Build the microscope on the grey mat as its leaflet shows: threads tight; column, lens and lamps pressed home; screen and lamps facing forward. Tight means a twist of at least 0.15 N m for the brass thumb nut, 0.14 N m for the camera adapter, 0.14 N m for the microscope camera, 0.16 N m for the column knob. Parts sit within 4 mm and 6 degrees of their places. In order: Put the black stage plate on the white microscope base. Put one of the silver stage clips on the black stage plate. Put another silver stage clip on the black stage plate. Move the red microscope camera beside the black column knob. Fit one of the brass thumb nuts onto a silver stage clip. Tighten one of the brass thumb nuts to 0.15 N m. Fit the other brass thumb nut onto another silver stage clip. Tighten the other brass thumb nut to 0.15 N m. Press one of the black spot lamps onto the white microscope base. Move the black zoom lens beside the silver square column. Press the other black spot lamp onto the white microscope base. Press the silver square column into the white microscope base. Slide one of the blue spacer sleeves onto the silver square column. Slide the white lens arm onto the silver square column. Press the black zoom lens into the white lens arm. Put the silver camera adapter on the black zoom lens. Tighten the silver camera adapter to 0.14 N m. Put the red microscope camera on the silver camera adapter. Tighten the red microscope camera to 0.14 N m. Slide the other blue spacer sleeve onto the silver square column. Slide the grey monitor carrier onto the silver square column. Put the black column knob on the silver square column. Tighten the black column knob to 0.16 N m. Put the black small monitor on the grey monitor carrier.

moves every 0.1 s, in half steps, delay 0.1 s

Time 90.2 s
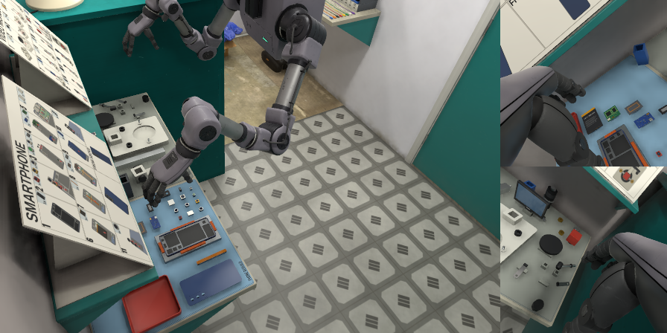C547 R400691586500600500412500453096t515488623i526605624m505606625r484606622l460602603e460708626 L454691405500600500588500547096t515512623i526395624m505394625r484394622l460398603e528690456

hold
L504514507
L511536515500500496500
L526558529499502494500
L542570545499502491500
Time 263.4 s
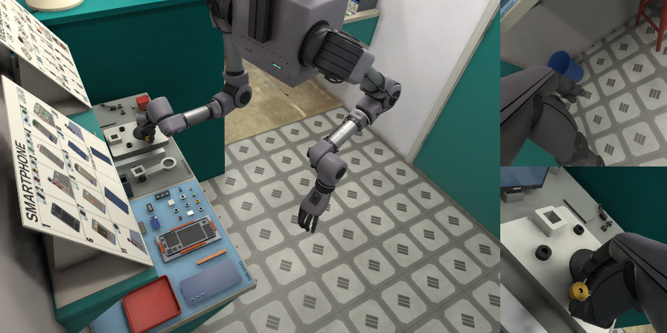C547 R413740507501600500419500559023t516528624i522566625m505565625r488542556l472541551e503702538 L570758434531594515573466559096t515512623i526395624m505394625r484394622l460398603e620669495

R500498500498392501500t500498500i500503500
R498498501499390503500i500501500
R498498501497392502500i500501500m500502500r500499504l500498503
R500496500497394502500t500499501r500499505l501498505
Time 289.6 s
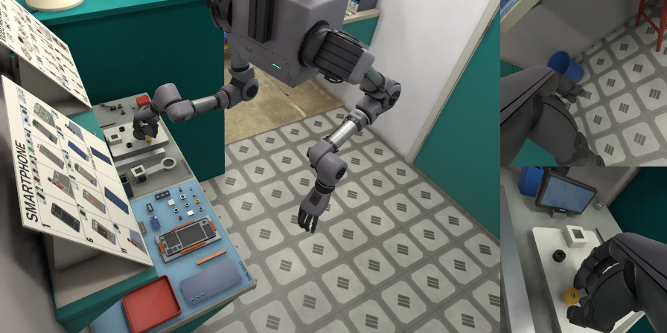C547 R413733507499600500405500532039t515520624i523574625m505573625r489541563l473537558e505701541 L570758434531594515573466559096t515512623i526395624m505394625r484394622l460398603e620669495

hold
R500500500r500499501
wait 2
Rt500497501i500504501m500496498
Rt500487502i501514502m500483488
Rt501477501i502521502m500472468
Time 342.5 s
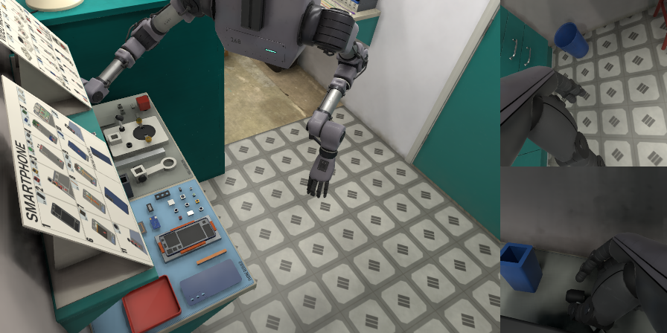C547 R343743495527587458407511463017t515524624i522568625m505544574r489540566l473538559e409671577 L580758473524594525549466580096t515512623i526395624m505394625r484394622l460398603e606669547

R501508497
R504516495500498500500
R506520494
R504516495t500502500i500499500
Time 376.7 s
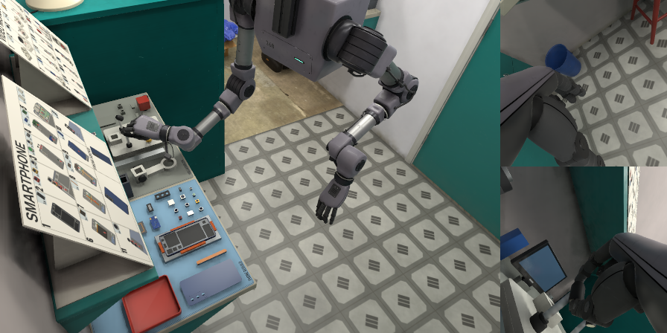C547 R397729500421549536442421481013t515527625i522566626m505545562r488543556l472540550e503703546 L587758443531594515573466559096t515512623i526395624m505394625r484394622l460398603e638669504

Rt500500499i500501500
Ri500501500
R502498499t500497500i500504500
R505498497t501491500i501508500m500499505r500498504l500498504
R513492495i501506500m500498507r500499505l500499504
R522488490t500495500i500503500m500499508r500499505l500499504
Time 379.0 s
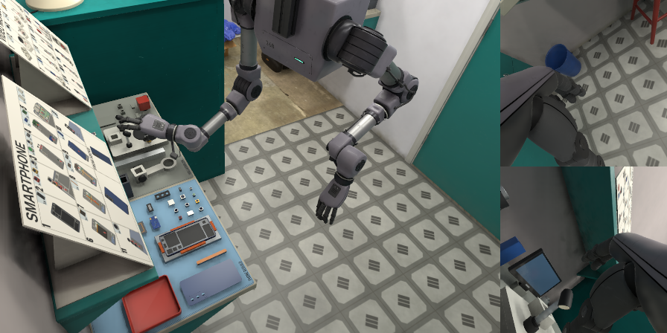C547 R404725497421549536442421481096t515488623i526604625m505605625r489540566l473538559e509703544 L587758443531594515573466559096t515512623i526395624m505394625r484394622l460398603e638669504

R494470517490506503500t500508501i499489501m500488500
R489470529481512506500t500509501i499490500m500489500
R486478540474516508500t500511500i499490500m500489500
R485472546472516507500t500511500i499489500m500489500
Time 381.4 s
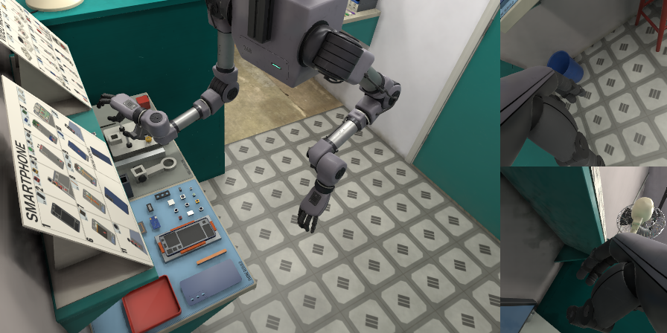C547 R380710507423555533453417530039t515520624i523573625m505574625r489540566l473538560e487703541 L570758434531594515573466559096t515512623i526395624m505394625r484394622l460398603e620669495

hold
hold
hold
hold
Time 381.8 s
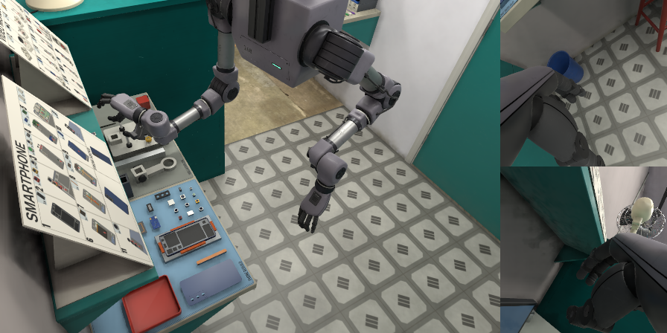C547 R380710507423555533453417530039t515520624i523573625m505574625r489540566l473538560e487703541 L570758434531594515573466559096t515512623i526395624m505394625r484394622l460398603e620669495

R495488499498506497500
R489480497493512492500
R483488491487516485500
R482502489485520478500
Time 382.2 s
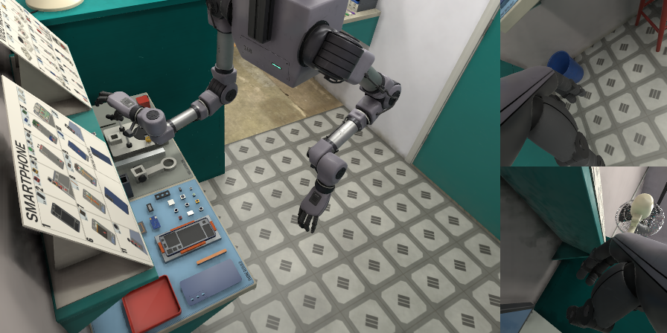C547 R378707506429561535451421537039t515520624i523573625m505574625r489540566l473538560e484703536 L570758434531594515573466559096t515512623i526395624m505394625r484394622l460398603e620669495

R487516485486520476500
R493526479487520473500
R503532473486518471500
R509536467488516470500
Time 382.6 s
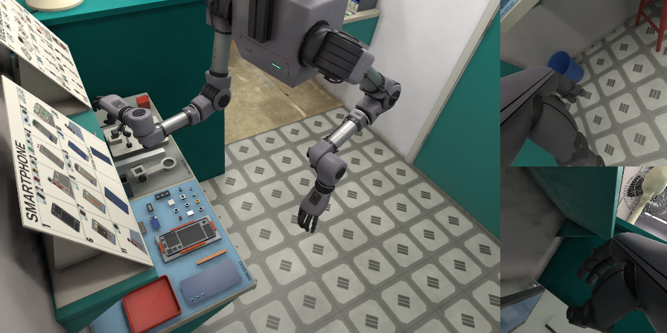C547 R377713502448577537443437553039t515520624i523573625m505574625r489540566l473538560e478701524 L570758434531594515573466559096t515512623i526395624m505394625r484394622l460398603e620669495

R517540465489516469500
R522544462489514469500
R529548458491514468500
R532552456493514467500
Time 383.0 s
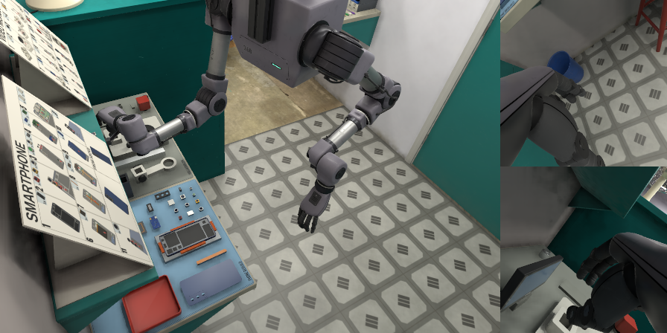C547 R383724494472589535437455564039t515520624i523573625m505574625r489540566l473538560e475699513 L570758434531594515573466559096t515512623i526395624m505394625r484394622l460398603e620669495

R531550454493512467500
R530550453493512467500
R523548452493514467500
R513542451492516470500
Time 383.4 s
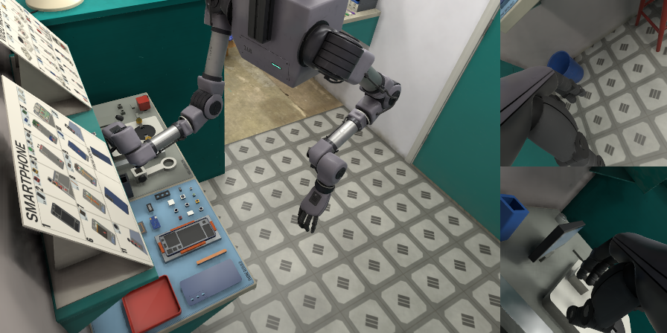C547 R390735483498595532435474572039t515520624i523573625m505574625r489540566l473538560e470694502 L570758434531594515573466559096t515512623i526395624m505394625r484394622l460398603e620669495

R500532456492518470500
R488526463490520471500
R478516473491522475500
R474508483492522477500
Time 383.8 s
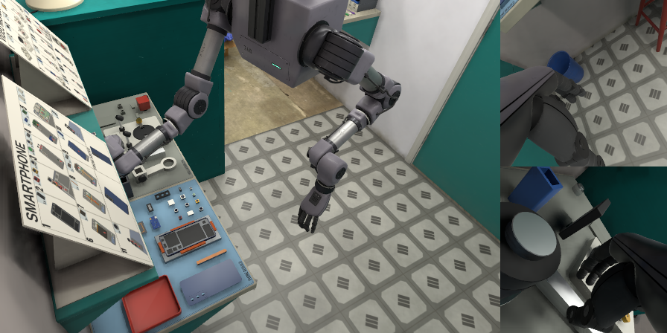C547 R389741475522595524444492582039t515520624i523573625m505574625r489540566l473538560e456684493 L570758434531594515573466559096t515512623i526395624m505394625r484394622l460398603e620669495

R479504491493520483500
R487504498497514490500
R496506500497508495500
hold
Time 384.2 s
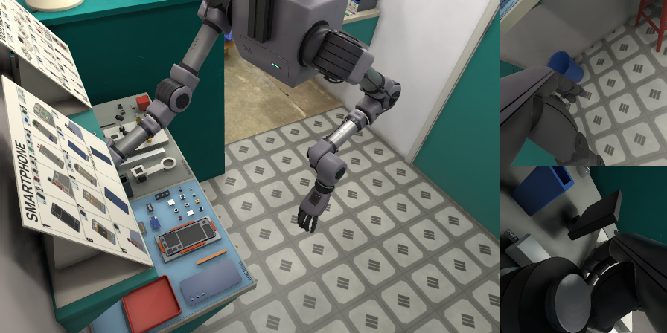C547 R387742473533593518453500588039t515520624i523573625m505574625r489540566l473538560e446675489 L570758434531594515573466559096t515512623i526395624m505394625r484394622l460398603e620669495

R498500501500500500500
hold
hold
R501510502
R504518502
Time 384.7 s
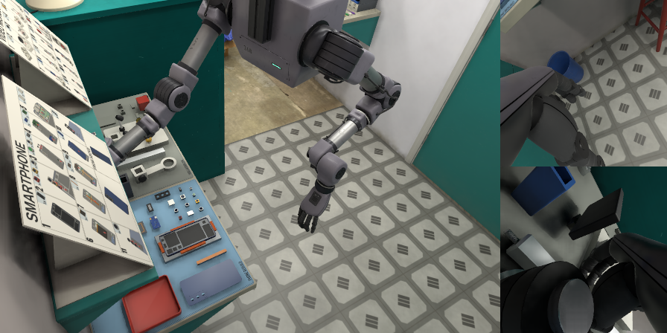C547 R386742474533593518453500588039t515520624i523573625m505574625r489540566l473538560e446675489 L570758434531594515573466559096t515512623i526395624m505394625r484394622l460398603e620669495

R504520502
R503516501t500502500i500499500m500499500
R502512499t500505500i500495500m500495500
R502508499
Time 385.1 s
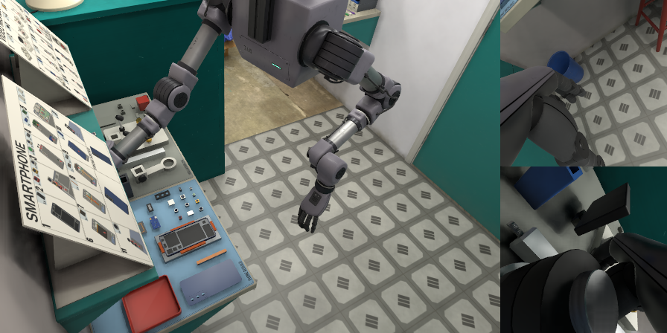C547 R387746474533593518453499588038t515521624i523573625m505573625r489540566l473538560e445674489 L570758434531594515573466559096t515512623i526395624m505394625r484394622l460398603e620669495

R503508501t500504500i500495500m500496500
Rt500504500i500495500m500495500
hold
Rt500503500i500495500m500496500
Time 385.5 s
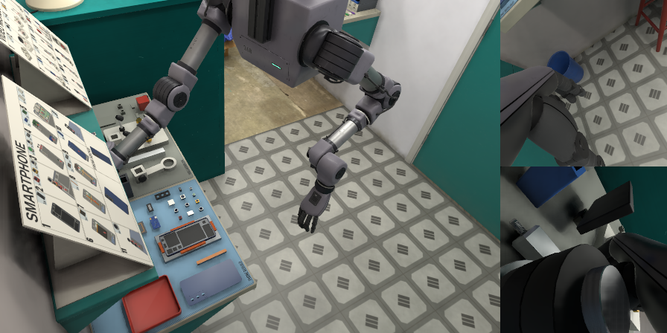C547 R387747474533593518453499588026t515526624i522568626m505567625r489540566l473538560e445674489 L570758434531594515573466559096t515512623i526395624m505394625r484394622l460398603e620669495

Rt500499500i499494500m500495500
Ri499494499
Ri499492499m500499500
Ri499493500m500501500
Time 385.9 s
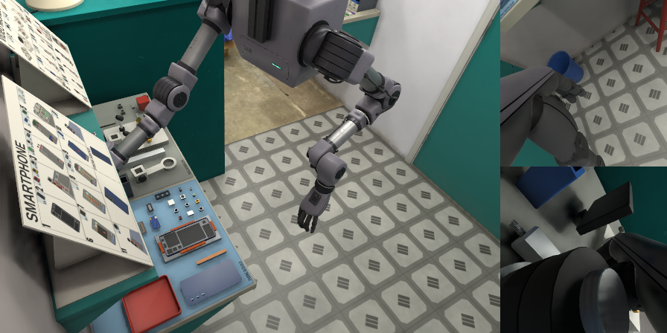C547 R387747474533593518453499588023t515525624i522563626m505563626r489540566l473538560e445674489 L570758434531594515573466559096t515512623i526395624m505394625r484394622l460398603e620669495

Rt501507499i500496499m500496499r500500499
Rt502519495i499491496m500490496r500500497l500500498
Rt503530490i499486494m500485494
Rt503530489i499484494m500485493r500500497l500500497
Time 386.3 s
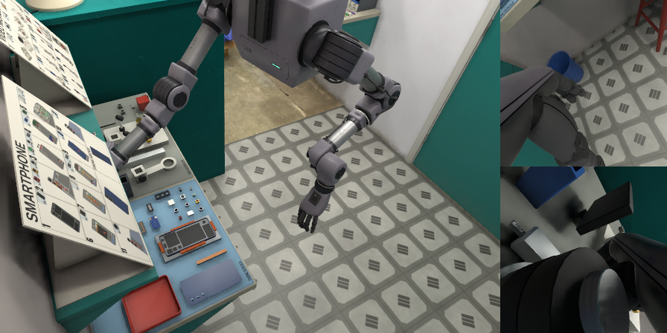C547 R387747474533593518453499588019t515528624i522562625m505562625r489540565l473538559e445674489 L570758434531594515573466559096t515512623i526395624m505394625r484394622l460398603e620669495

R501500497i499483494r500500497
Rt503529489m500484493l500500498
Rr500500497l500500498
R503498501t503522493i499487496m500488495r500500497l500500498
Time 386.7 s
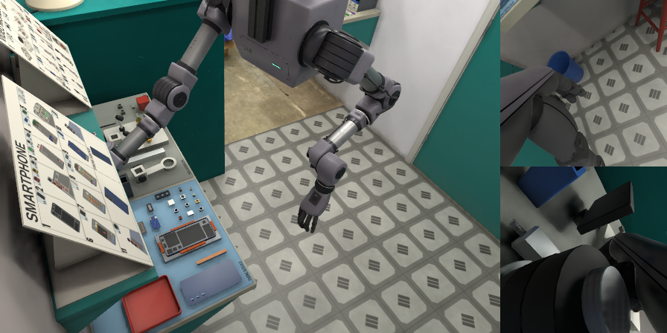C547 R387747474533593518453499588018t515528624i522561625m505562625r489540561l473538556e445674488 L570758434531594515573466559096t515512623i526395624m505394625r484394622l460398603e620669495

R513486502499496498500t502521493i499488496m500489495l500500498
R527476507498494497500r500501497l500501498
R554484522494492494500t502523493m500488495l500501498
R578496536492490493500t503527490i499485494m500486493l500501498
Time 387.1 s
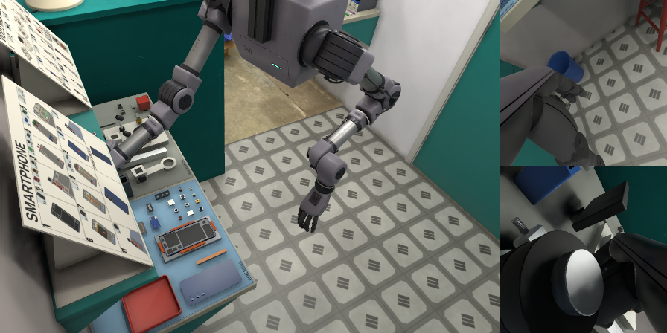C547 R391744475534593518450502587019t515528624i522561626m505562625r488541558l473538554e454684494 L570758434531594515573466559096t515512623i526395624m505394625r484394622l460398603e620669495

R589494555489492497500t503530489i499484494m500485493r500501499l500501498
R582480566488494503500t503530488
R561458574486496512500r500501499l500501499
R539438577484500521500t504530488r500501499l500501499
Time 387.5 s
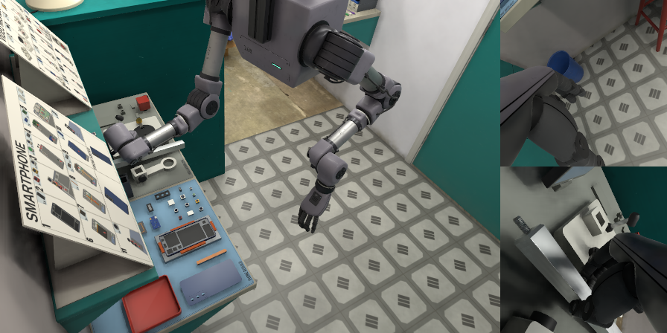C547 R410741487532594511445509583018t514528624i522561625m505561625r488542556l472539551e477698510 L570758434531594515573466559096t515512623i526395624m505394625r484394622l460398603e620669495

R512426569484504528500
R488422555486504531500
R474422543487504533500
R470424536488506535500
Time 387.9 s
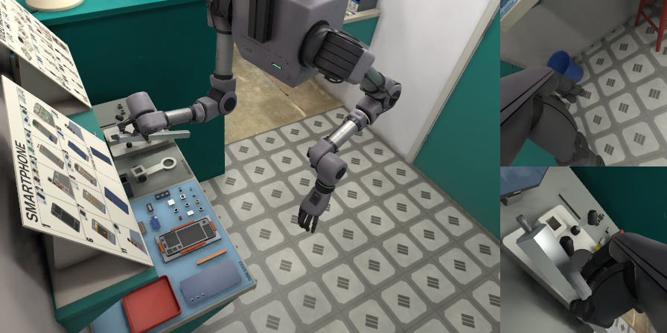C547 R410725501511599498444508583018t514528624i522561625m505562626r488543556l472540551e485702522 L570758434531594515573466559096t515512623i526395624m505394625r484394622l460398603e620669495

R469428530488506535500
R466428524488504535500
R464430521489506534500m500484492
R463430519489506536500
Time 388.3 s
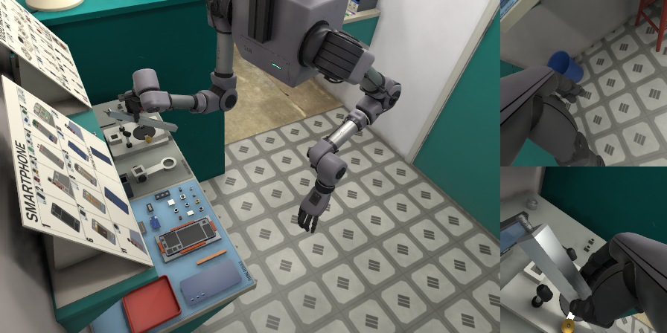C547 R402710507484598488446501584018t514528624i522561625m505562626r488543555l472540551e484702528 L570758434531594515573466559096t515512623i526395624m505394625r484394622l460398603e620669495

R466432517489506536500
R468434516489504536500
R469436513489504536500
R470440512488506535500
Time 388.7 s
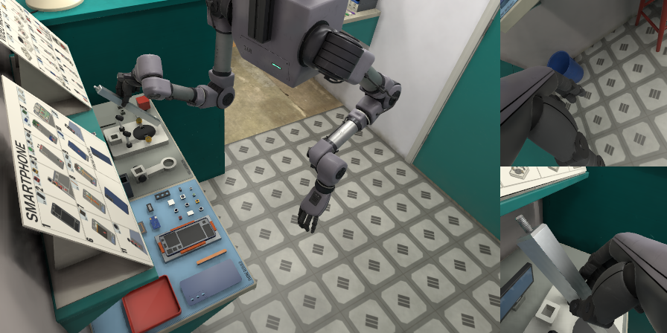C547 R394695510458588481450495587018t514528624i522561625m505562626r488543555l472540551e482703532 L570758434531594515573466559096t515512623i526395624m505394625r484394622l460398603e620669495

R473444509485504534500
R473450506485504534500
R475458505485504534500
R478466501483502535500
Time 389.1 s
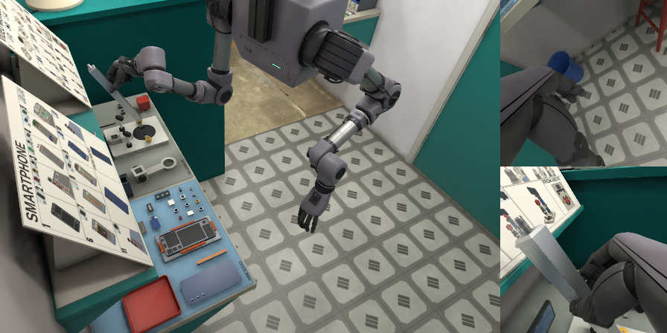C547 R387682512436572474455492589018t514528624i522561625m505562626r488543555l472540551e480703538 L570758434531594515573466559096t515512623i526395624m505394625r484394622l460398603e620669495

R482482497480498534500
R484496493479498533500
R487524489477496529500
R490552483474492524500
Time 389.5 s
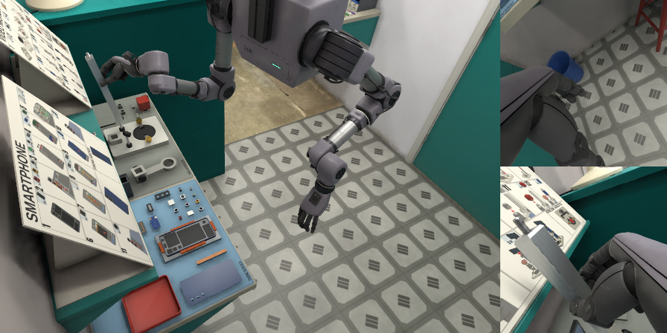C547 R382679510420549464456495590018t514528624i522561625m505561625r488543555l472540551e485702547 L570758434531594515573466559096t515512623i526395624m505394625r484394622l460398603e620669495

R497560488482492513500
R501554495491494505500
R502534499
hold
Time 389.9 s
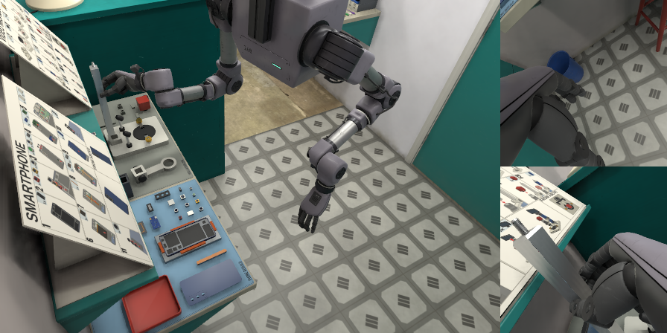C547 R381690507419538456452501588018t514528624i522561625m505561625r488543555l472540551e491701554 L570758434531594515573466559096t515512623i526395624m505394625r484394622l460398603e620669495

R500500500500500500500
hold
hold
R500500500501500497500
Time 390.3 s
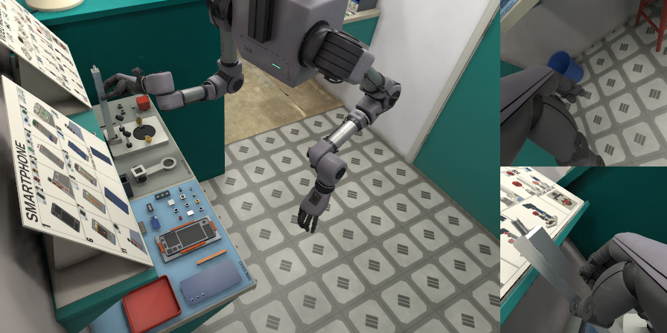C547 R381691508419538456452500588018t514528624i522561625m505561625r488543555l472540551e491701554 L570758434531594515573466559096t515512623i526395624m505394625r484394622l460398603e620669495

R498500501503500494500
hold
R498502501
R500502500502502499500
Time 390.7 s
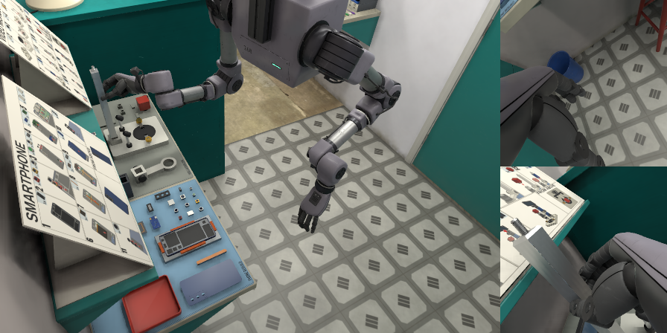C547 R381691508420540456452501588018t514528624i522561625m505561625r488543555l472540551e490701554 L570758434531594515573466559096t515512623i526395624m505394625r484394622l460398603e620669495

hold
R500498500500500500500t506530488i499485494m500484491
R500500500
hold
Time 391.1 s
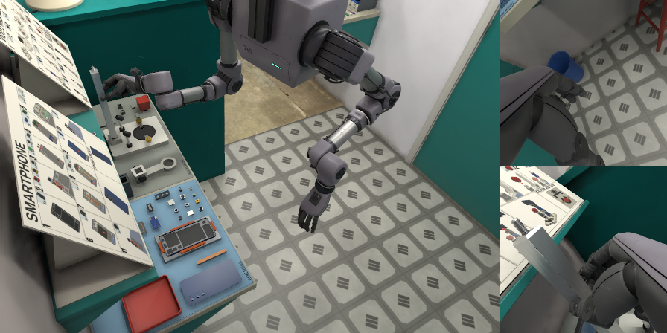C547 R381691508420541457453500588018t515528624i522561625m505561625r488543555l472540551e490702553 L570758434531594515573466559096t515512623i526395624m505394625r484394622l460398603e620669495

R500500500
R501502502
R501504502
R500506500
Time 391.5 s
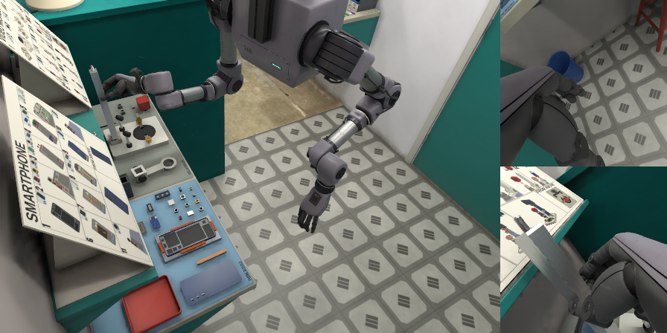C547 R381692508420541457453500588018t516528624i522561625m505560624r488543555l472540551e491701553 L570758434531594515573466559096t515512623i526395624m505394625r484394622l460398603e620669495

R500506500t503530488m500485493
R500506500
R498508501
R500512500
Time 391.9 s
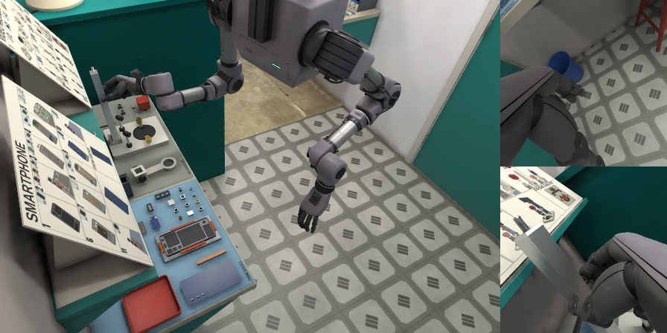C547 R381693508419541457453500588018t516528624i522561625m505561625r488543555l472540551e491701554 L570758434531594515573466559096t515512623i526395624m505394625r484394622l460398603e620669495

R501516502
R503500501
Rt501530488
hold
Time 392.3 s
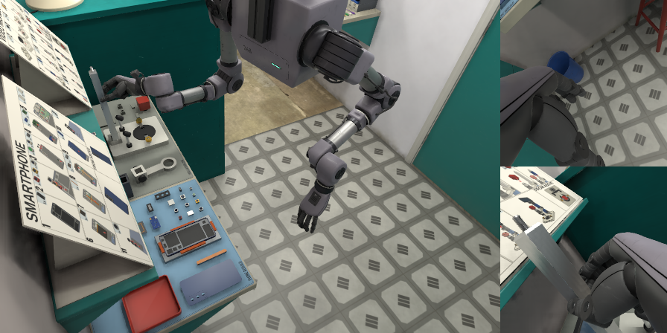C547 R381693508420541457453500588018t516528624i522562625m505561625r488543555l472540551e491701554 L570758434531594515573466559096t515512623i526395624m505394625r484394622l460398603e620669495

hold
hold
hold
R502492499
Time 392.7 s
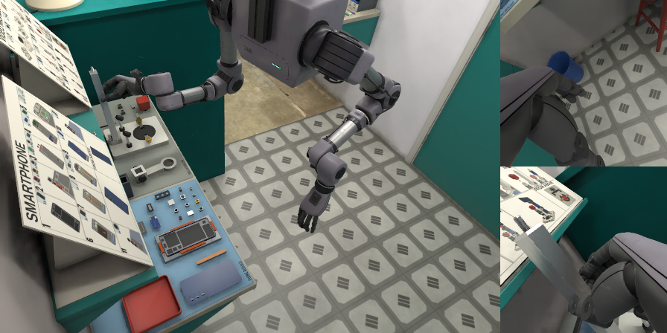C547 R381693508420541457453500588018t516528624i522562625m505561625r488543555l472540551e491701554 L570758434531594515573466559096t515512623i526395624m505394625r484394622l460398603e620669495

R502486499
hold
hold
R500500500
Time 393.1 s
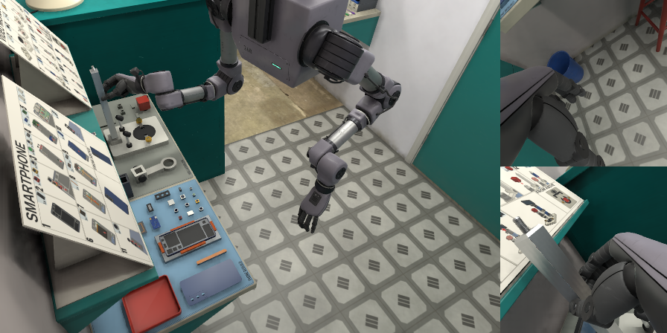C547 R381691508420541457453500588018t515528624i522561625m505561625r488543555l472540551e491702553 L570758434531594515573466559096t515512623i526395624m505394625r484394622l460398603e620669495

hold
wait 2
R498498501503500501500
R498498501505500501500
hold
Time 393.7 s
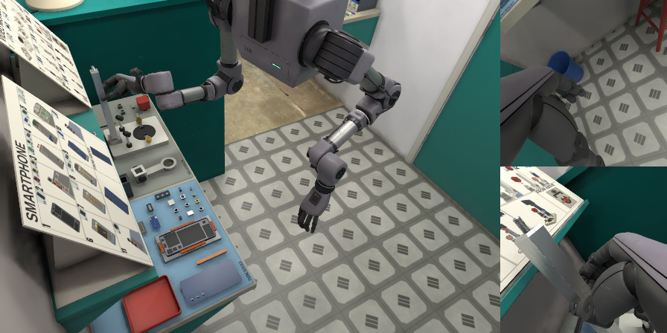C547 R381692508420541457453499588018t515528624i522561625m505561625r488543555l472540551e491702553 L570758434531594515573466559096t515512623i526395624m505394625r484394622l460398603e620669495

R500500500
hold
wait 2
Rt502530488i499485495
R499500498
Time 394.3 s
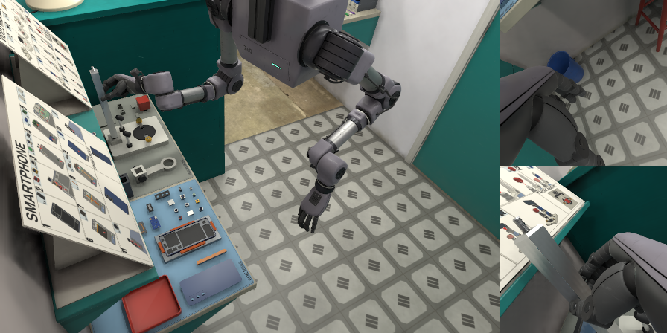C547 R381692508419542458453498588018t515528624i522561625m505561625r488543555l472540551e491702553 L570758434531594515573466559096t515512623i526395624m505394625r484394622l460398603e620669495

R499502498
R499506498
R500508500
R500506500
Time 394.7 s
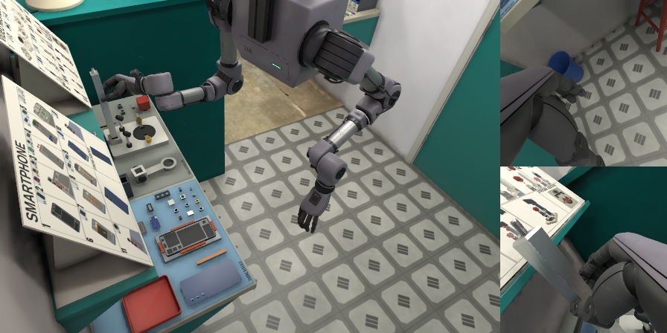C547 R381693507419542458453498588018t514528624i522561625m505561625r488543555l472540551e491702553 L570758434531594515573466559096t515512623i526395624m505394625r484394622l460398603e620669495

R500508500
R501512502
R501516502500498500500
R500498500500500500500
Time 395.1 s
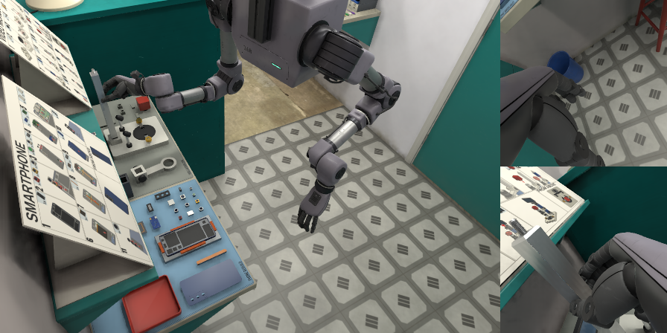C547 R381693508419541458453498588018t514528624i522561625m505561625r488543555l472540551e491701554 L569758434531594515573466559096t515512623i526395624m505394625r484394622l460398603e620669495

hold
hold
hold
hold
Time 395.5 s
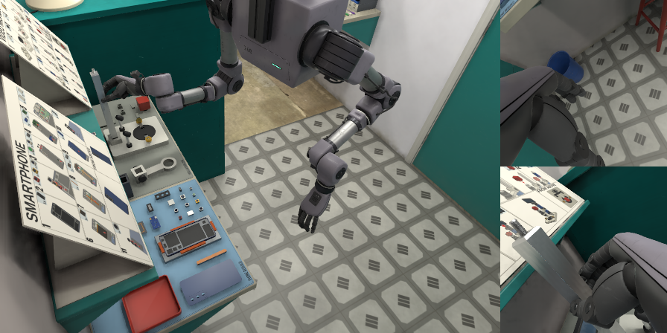C547 R381693507419541458453498588018t514528624i522561626m505561625r488543555l472540551e491702553 L570758434531594515573466559096t515512623i526395624m505394625r484394622l460398603e620669495

hold
R501494502501498497500
R502488503
Rt505530488i499486495m500483492
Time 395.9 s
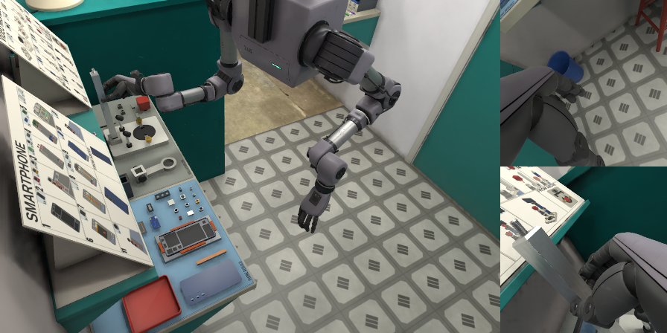C547 R381692508420542457452498588018t513528624i522561626m505561625r488543555l472540551e491701554 L570758434531594515573466559096t515512623i526395624m505394625r484394622l460398603e620669495

hold
hold
R499498498496502500500
R501498497491502501500
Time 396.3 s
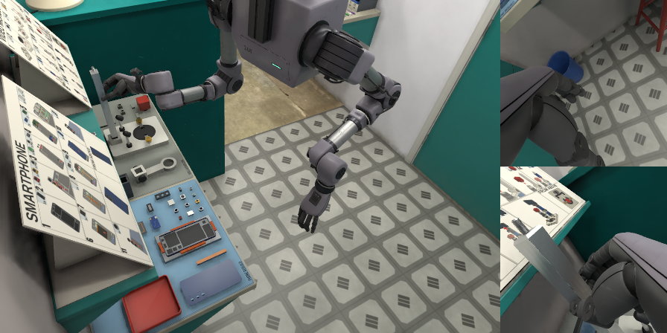C547 R381691508420542457452498588018t514528624i522561626m505561625r488543555l472540551e490702553 L570758434531594515573466559096t515512623i526395624m505394625r484394622l460398603e620669495

hold
R500500500
hold
hold
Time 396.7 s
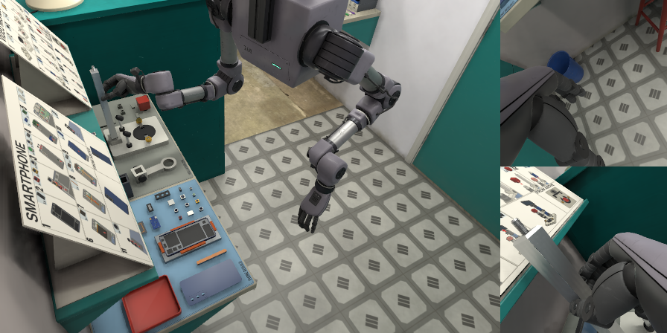C547 R381691507420540456453501588018t514528624i522561626m505561625r488543555l472540551e491702553 L570758434531594515573466559096t515512623i526395624m505394625r484394622l460398603e620669495

hold
hold
R499498503503500501500
hold
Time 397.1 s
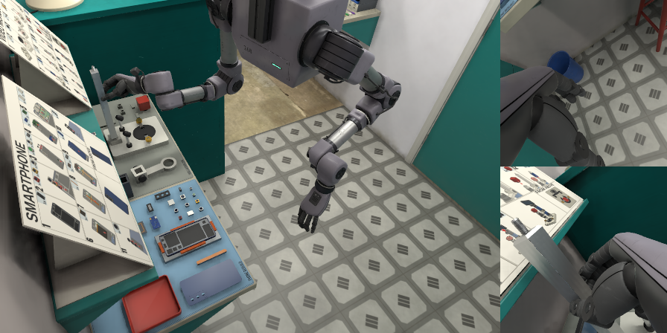C547 R381691507420540456453501588018t514528624i522561626m505561625r488543555l472540551e491702553 L570758434531594515573466559096t515512623i526395624m505394625r484394622l460398603e620669495

R500500500
hold
R500500500
hold
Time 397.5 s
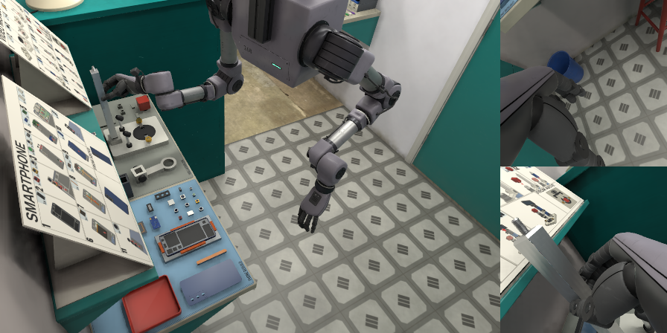C547 R381692508419540457453500588018t514528624i522561626m505561625r488543555l472540551e491702553 L570758434531594515573466559096t515512623i526395624m505394625r484394622l460398603e620669495

hold
hold
R501500502
R499502503
R499504503
